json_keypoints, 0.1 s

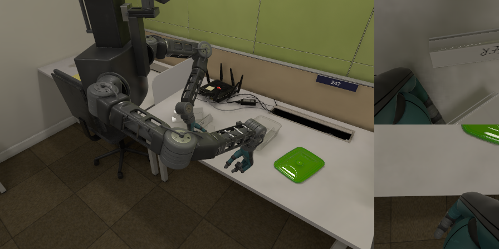R 502 -167 144, -67 -31 -67, 62 28 -74, 22, tips 15 21 125, 15 72 126, 6 44 74, -10 40 66. L 350 166 33, 85 -2 -52, 52 -2 85, 5, tips 16 -24 127, 18 -43 123, 7 -45 64, -10 -43 57. Base. Camera 468 -905 955, -16 77 -61, 98 17 -4
{"right": {"points": [582.8, -129.7, 225.0, 489.3, -172.2, 159.5, 515.0, -160.8, 128.7], "thumb": [15.1, 21.1, 124.6], "index": [15.2, 72.2, 125.6], "middle": [6.1, 43.5, 74.3], "ring": [-9.9, 39.9, 66.0]}, "left": {"points": [247.4, 168.4, 95.6, 356.2, 165.3, 43.5, 343.0, 165.9, 22.0], "thumb": [15.5, -23.8, 127.5], "index": [18.0, -43.0, 122.8], "middle": [6.6, -44.9, 64.1], "ring": [-10.1, -42.8, 57.0]}, "base": [0.0, 0.0, 0.000]}

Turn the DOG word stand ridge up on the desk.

{"right": {"points": [582.4, -130.7, 225.7, 489.0, -173.2, 160.1, 514.6, -161.8, 129.5], "thumb": [15.2, 21.2, 124.6], "index": [15.1, 72.0, 125.0], "middle": [6.1, 43.6, 74.6], "ring": [-10.0, 40.6, 65.6]}, "left": {"points": [249.3, 168.7, 90.0, 355.5, 165.9, 33.2, 344.6, 166.5, 16.4], "thumb": [15.5, -46.8, 122.5], "index": [17.0, -46.0, 123.8], "middle": [6.6, -43.9, 65.1], "ring": [-10.1, -41.7, 58.0]}, "base": [0.1, 0.2, 0.000]}
